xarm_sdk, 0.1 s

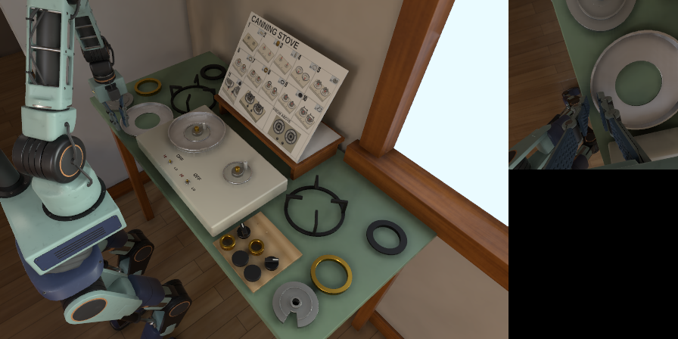R 275 332 44, 0 0 -100, 100 -1 0, 18. Base. Camera 28 -707 895, 42 51 -75, 78 -62 1
arm.set_servo_cartesian([274.7, 332.0, 43.6, -180.0, 0.2, 89.6])
arm.set_gripper_position(111)
base.move(0.0, 0.0, 0.0)

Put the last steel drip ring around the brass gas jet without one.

arm.set_servo_cartesian([274.1, 331.2, 29.6, -180.0, 0.2, 89.7])
base.move(0.0, 0.1, 0.0)
